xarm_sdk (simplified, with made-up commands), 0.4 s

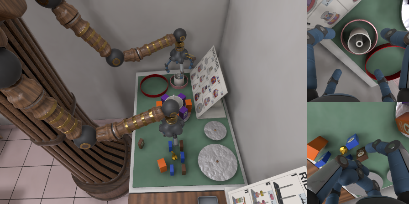R 610 -155 149, 1 2 -100, 97 23 1, 0, tips 0 21 148, 37 0 179, 0 -24 107, -38 0 179. L 686 381 149, 0 0 -100, 13 -99 0, 136, tips 0 78 178, 78 0 179, 0 -78 179, -78 0 179. Base. Camera 602 -698 1195, -8 60 -79, 100 0 -9
right.set_servo_cartesian([609.6, -154.5, 149.3, 179.3, -0.8, 103.3])
right.set_gripper_position(0)
right.move_thumb(0.0, 20.5, 147.7)
right.move_index(37.3, -0.4, 179.4)
right.move_middle(0.0, -24.1, 106.7)
right.move_ring(-37.6, 0.3, 179.4)
left.set_servo_cartesian([685.9, 380.7, 149.4, -179.8, 0.2, 7.7])
left.set_gripper_position(592)
left.move_thumb(0.0, 77.9, 178.3)
left.move_index(77.7, -0.3, 179.1)
left.move_middle(0.3, -77.9, 179.0)
left.move_ring(-78.4, -0.2, 178.8)
base.move(0.0, 0.0, 0.0)

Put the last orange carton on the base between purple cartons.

right.set_servo_cartesian([560.5, -252.4, 137.7, 179.8, 0.0, 108.6])
right.move_thumb(0.0, 27.8, 138.1)
right.move_index(37.4, -0.4, 179.3)
right.move_middle(0.0, -25.8, 112.4)
right.move_ring(-37.4, 0.2, 179.3)
left.set_servo_cartesian([686.0, 380.6, 149.4, -179.8, 0.1, 7.7])
left.set_gripper_position(595)
left.move_index(78.0, -0.3, 179.1)
left.move_middle(0.3, -78.2, 179.0)
left.move_ring(-78.1, -0.2, 178.8)
base.move(0.1, 0.1, 0.0)
